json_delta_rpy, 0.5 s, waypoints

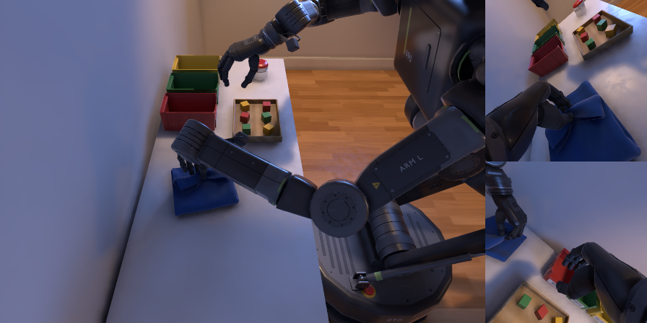R 504 -156 174, 25 4 -97, 96 15 25, 34, tips 15 22 124, 21 71 125, 4 71 125, -13 72 122, -28 74 109. L 589 59 39, 0 0 -100, -21 98 0, 5, tips 15 -37 125, 21 -57 126, 4 -57 126, -13 -49 121, -28 -51 109. Camera 489 680 689, 0 -71 -70, -100 0 1

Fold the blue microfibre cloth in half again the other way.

{"right": {"position": {"x": 0.2, "y": -0.1, "z": -0.2}, "rotation": {"roll": -0.1, "pitch": 0.0, "yaw": 0.0}, "grip": 0.36, "thumb": {"thumb_x": 0.2, "thumb_y": 0.1, "thumb_z": 0.0}, "index": {"index_x": 0.0, "index_y": -0.4, "index_z": 0.0}, "middle": {"middle_x": 0.0, "middle_y": 0.1, "middle_z": 0.0}, "ring": {"ring_x": 0.0, "ring_y": 0.1, "ring_z": 0.0}, "little": {"little_x": 0.0, "little_y": -0.2, "little_z": 0.0}}, "left": {"position": {"x": 0.2, "y": 0.1, "z": -0.1}, "grip": 0.26, "thumb": {"thumb_x": 0.9, "thumb_y": 11.8, "thumb_z": -1.1}, "index": {"index_x": -0.6, "index_y": -9.0, "index_z": -0.7}, "middle": {"middle_x": -0.1, "middle_y": -8.7, "middle_z": -1.1}, "ring": {"ring_x": 0.0, "ring_y": -16.4, "ring_z": 0.4}, "little": {"little_x": 0.2, "little_y": -16.5, "little_z": 0.1}}}
